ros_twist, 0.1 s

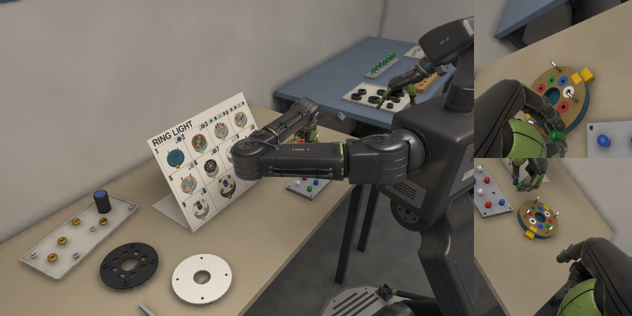R 328 -231 1039, 0 2 -100, 71 71 1, 72, tips 15 -12 123, 15 105 124, 7 44 75, -10 40 66, -21 39 60. L 427 80 928, -1 0 -100, -71 70 0, 8, tips 15 -34 124, 23 -56 125, 6 -59 125, -10 -42 58, -22 -41 52. Base. Camera -367 868 1614, 71 -44 -55, -54 -84 -2

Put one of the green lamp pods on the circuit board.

right_twist: {linear: {x: 0.000, y: 0.000, z: 0.000}, angular: {x: 0.00, y: 0.00, z: 0.00}}
right_gripper: {position: 0.072}
right_thumb: {thumb_x: 0.000, thumb_y: 0.000, thumb_z: 0.000}
right_index: {index_x: 0.000, index_y: 0.000, index_z: 0.000}
right_middle: {middle_x: 0.000, middle_y: 0.000, middle_z: 0.000}
right_ring: {ring_x: 0.000, ring_y: 0.000, ring_z: 0.000}
right_little: {little_x: 0.000, little_y: 0.000, little_z: 0.000}
left_twist: {linear: {x: 0.093, y: -0.040, z: 0.000}, angular: {x: -0.02, y: -0.03, z: -0.62}}
left_gripper: {position: 0.000}
left_thumb: {thumb_x: 0.000, thumb_y: 0.000, thumb_z: 0.000}
left_index: {index_x: 0.000, index_y: 0.000, index_z: 0.000}
left_middle: {middle_x: 0.000, middle_y: 0.000, middle_z: 0.000}
left_ring: {ring_x: 0.000, ring_y: 0.000, ring_z: 0.000}
left_little: {little_x: 0.000, little_y: 0.000, little_z: 0.000}
cmd_vel: {linear: {x: 0.000, y: 0.000}, angular: {z: 0.00}}
